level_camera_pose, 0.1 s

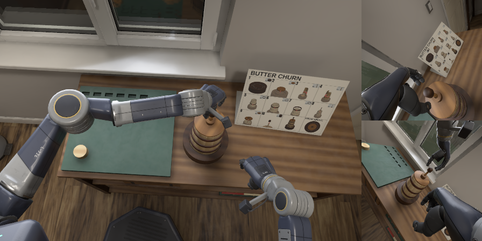R 215 843 160, 0 100 1, -32 -1 95, 29, tips 15 17 124, 15 77 125, 6 44 74, -10 40 66, -21 39 59. L 112 820 387, 0 100 0, -62 0 -78, 52, tips 15 -13 124, 24 -80 125, 7 -80 125, -10 -41 62, -22 -39 58. Base. Camera 1195, 0 92 39, 100 0 0
R554711290500600501468499595029t500500500i500500500m500500500r500500500l500500500 L528705347500600500438500422052t500500500i500500500m500500500r500500500l500500500 B500500500

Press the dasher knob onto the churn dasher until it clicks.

R554710290500600501468499595029 L522699344500600500442500419052t500501500r500500502l500500501
